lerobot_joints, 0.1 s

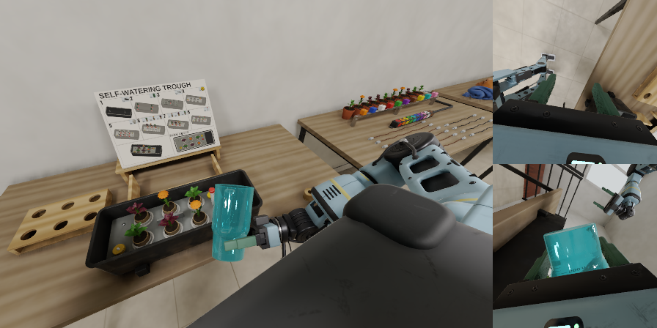R joints 87 63 -126 122 -125 -39 45, 336 -116 964, 31 95 4, -61 17 77, 85. L joints 115 79 -91 133 -83 95 -37, 326 342 1063, 0 0 -100, 100 -2 0, 69. Torso joints 484. Base. Head -32 41. Camera 128 -44 1415, 64 -39 -66, -52 -85 0
{"right_j1.pos": 87.0, "right_j2.pos": 62.7, "right_j3.pos": -125.9, "right_j4.pos": 121.5, "right_j5.pos": -125.0, "right_j6.pos": -38.5, "right_j7.pos": 45.5, "right_grip.pos": 77, "left_j1.pos": 114.7, "left_j2.pos": 78.9, "left_j3.pos": -90.8, "left_j4.pos": 133.1, "left_j5.pos": -83.1, "left_j6.pos": 95.0, "left_j7.pos": -36.5, "left_grip.pos": 63, "t1.pos": 484.5, "forward.pos": 0.0, "left.pos": 0.0, "turn_left.pos": 0.0, "pan.pos": -31.6, "tilt.pos": 41.3}

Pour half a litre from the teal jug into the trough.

{"right_j1.pos": 87.0, "right_j2.pos": 62.8, "right_j3.pos": -125.9, "right_j4.pos": 121.6, "right_j5.pos": -125.0, "right_j6.pos": -38.5, "right_j7.pos": 45.2, "right_grip.pos": 68, "left_j1.pos": 114.7, "left_j2.pos": 79.0, "left_j3.pos": -90.8, "left_j4.pos": 133.2, "left_j5.pos": -83.2, "left_j6.pos": 95.0, "left_j7.pos": -36.5, "left_grip.pos": 63, "t1.pos": 484.7, "forward.pos": 0.0, "left.pos": 0.0, "turn_left.pos": 0.0, "pan.pos": -31.6, "tilt.pos": 41.3}
